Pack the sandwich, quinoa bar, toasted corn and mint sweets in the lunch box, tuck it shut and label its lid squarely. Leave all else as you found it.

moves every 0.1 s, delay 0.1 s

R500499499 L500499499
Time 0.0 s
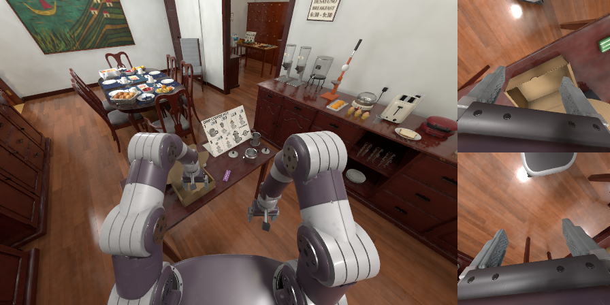C544 R535673328500600500400500498094e539550306 L457670366500600500400500498094e455560320

L497500498500498500500
L491501498500494500500
L484502497500489500500
L478502496500486500497
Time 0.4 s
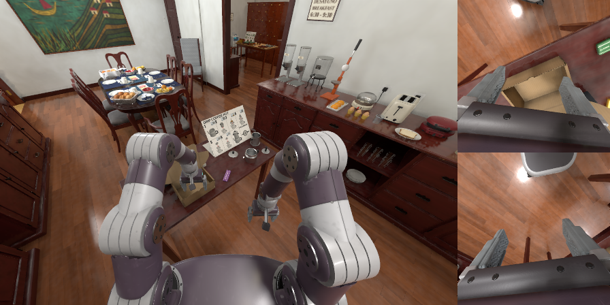C544 R535673328500600500400500498094e539550306 L455670366500600500400500492094e454560320

L474502495500483500500
L472503496500482500500
L472504496500482500500
L473504495500482501497
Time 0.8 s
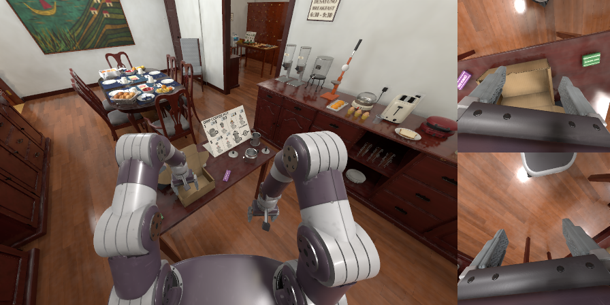C544 R535673328500600500400500498094e539550306 L444672364501600500405501467091e448561320

L473504494501482501507
L473504494501482501500
L473504494500482500500
L473504495500482500500
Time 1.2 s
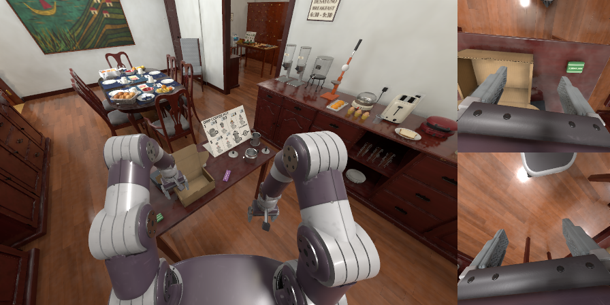C544 R535673328500600500400500498094e539550306 L432674362500600500418500443088e441562320

L473503496500482501500
L474503497500482501496
L474504497500482501500
L474504498500482500500
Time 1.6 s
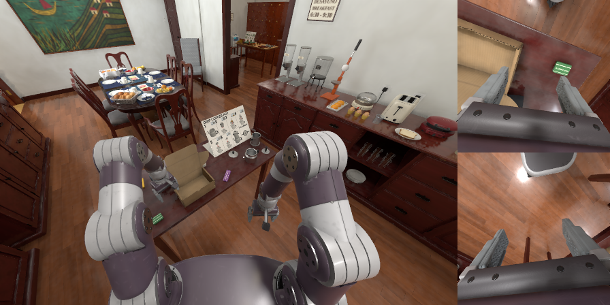C544 R535673328500600500400500498094e539550306 L420676361500600500437500423084e434563320

L472504500500482500500
L468505500500482501500
L466506501500482501500
L466507503501482501496
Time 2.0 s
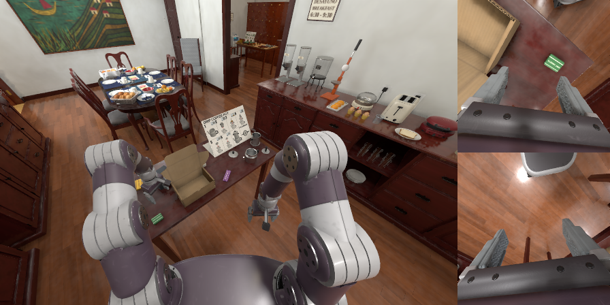C544 R535673328500600500400500498094e539550306 L407678361500600500460500408084e426567320

L467508504501482501500
L467508504500482500500
L468507504500482500500
L468507505500482501500
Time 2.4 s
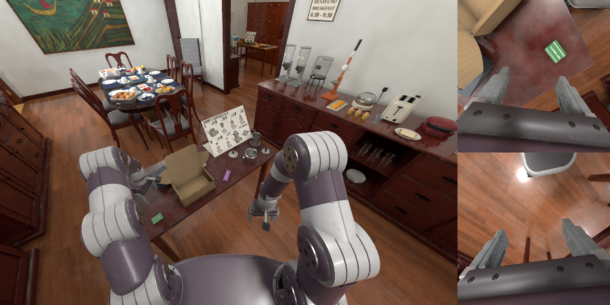C544 R535673328500600500400500498094e539550306 L392682363501600500487500401080e418574321

L470507505500482501500
L471506504501483501497
L476505503501487501507
L483504502501491501500
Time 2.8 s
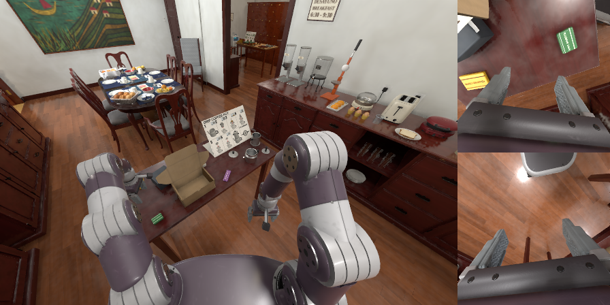C544 R536673328500600500400500498094e539550306 L379686365501600500513500401077e410582322

L492502501500495501500
L497500500500498501500
hold
hold
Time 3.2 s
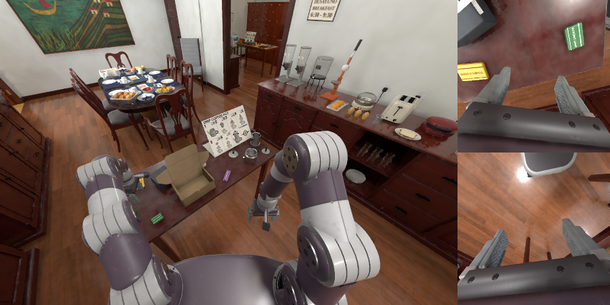C544 R536673328500600500400500498094e539550306 L375687366500600500519500402077e408586322

hold
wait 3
L502497499
hold
hold
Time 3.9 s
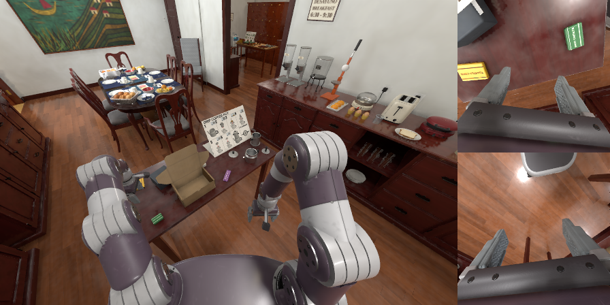C544 R536673328500600500400500498094e539550306 L375687366500600500519500402077e408586322

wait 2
B506499503
B515497508
B525494513
L502500503 B534492518
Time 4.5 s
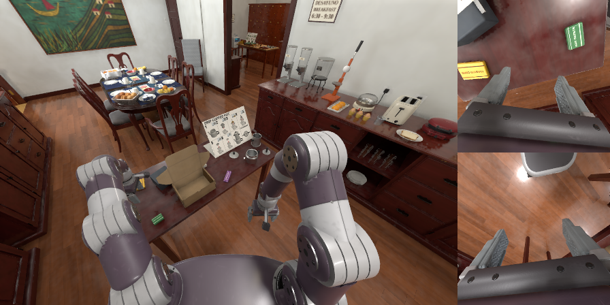C543 R536673329500600500400500498094e539550308 L376686367500600500519500402077e408585324

B543491523
B550490526
B556488529
B560487532
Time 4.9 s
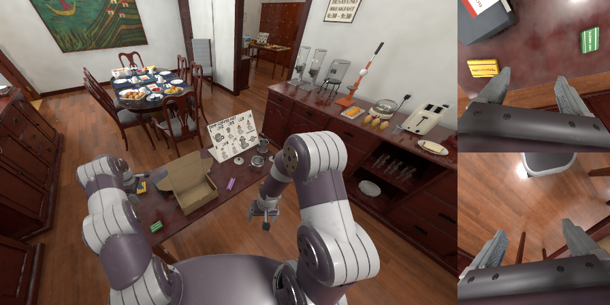C544 R535673328500600500400500498094e539550307 L376686366500600500519500402077e408585323

B563487534
B565487534
B564487533
B562488532
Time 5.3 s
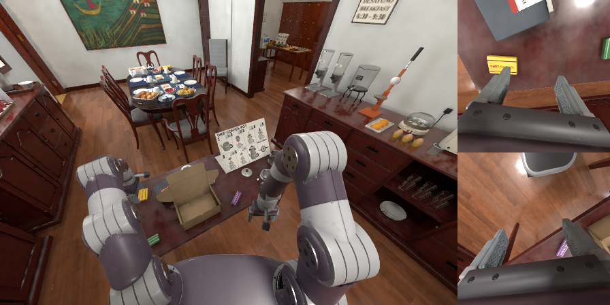C544 R535673328500600500400500498094e539550310 L375686366500600500519500402077e407585325

B558489531
B553489528
B546490524
B538492520
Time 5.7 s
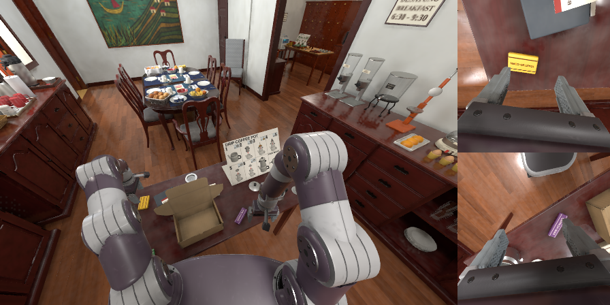C544 R535673327500600500400500498094e539550305 L376687365500600500519500402077e408585321

B529494516
B520495511
B510497505
hold
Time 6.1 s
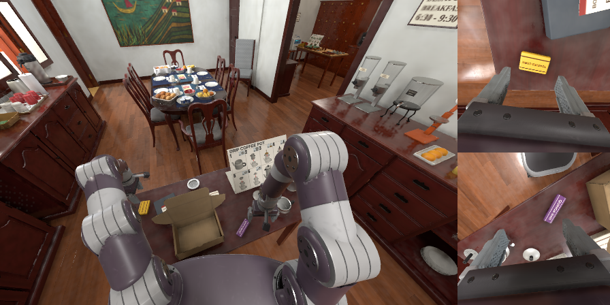C544 R535673327500600500400500498094e539549304 L376687365500600500519500402077e408585321

hold
hold
hold
hold
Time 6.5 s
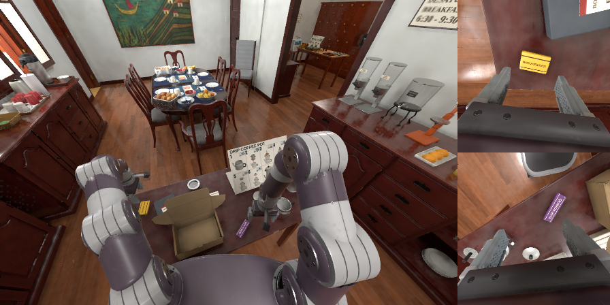C544 R536673328500600500400500498094e539550306 L376686366500600500519500402077e408585323

hold
hold
hold
hold
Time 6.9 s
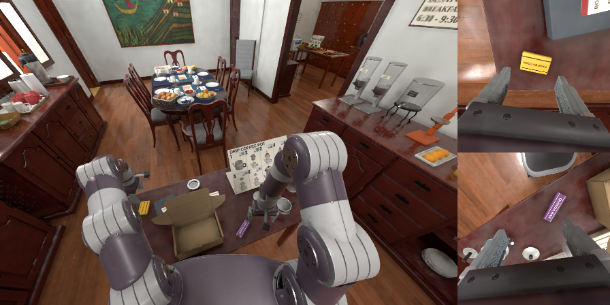C544 R536673328500600500400500498094e539550306 L376686366500600500519500402077e408585322

R497498508500496500500 L501500499500503500500
R492496517501492501500 L500501499500507500500
R487494524501487501500 L499502498500512500500
R484493530501484501500 L499502498500516500500
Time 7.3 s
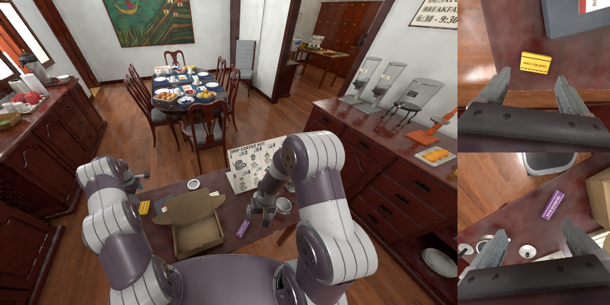C544 R534673332500600500400500493094e538550307 L375687366500600500514500401077e408586322

R482492534502482501500 L500502498500517500500
R481491536502482502500 L500502498500518500500
R482492536502482502500 L500503498500518500500
R482493537502482502500 L500503499500518500500
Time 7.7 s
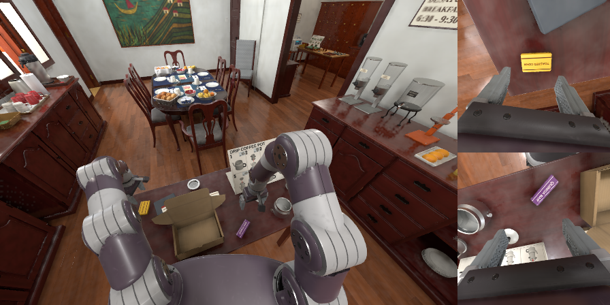C544 R526669346498600501405499467094e535552310 L375688365500600500489500401077e407587322

R481494536502482502500 L500502498500519500500
R481496534502482502500 L499502498501519500500
R482497532502482502500 L499502498501518500500
R482497529503482501500 L500503498500518500500
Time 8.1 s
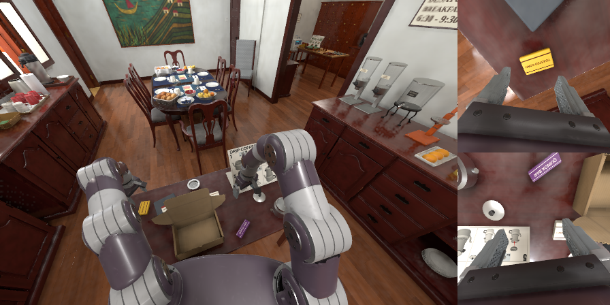C544 R517667362495600502418497443094e532557316 L374690365500600500461500408077e407588322

R482499525503482501500 L500503498500518501500
R481502522502482502500 L500503498500518500500
R481505518502482502500 L500502498500518500500
R481507515502482502500 L500503498500518500500
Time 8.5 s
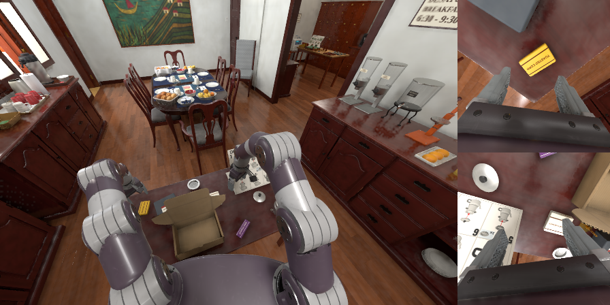C544 R509667374493600503437498423094e528563322 L374692364500600500438500422077e406589322

R482509512501482502500 L500503498500518500500
R482511509501482501500 L499503498500518500500
R481513506501482501500 L499503498500518500500
R481516503501482502500 L499503498500519500500
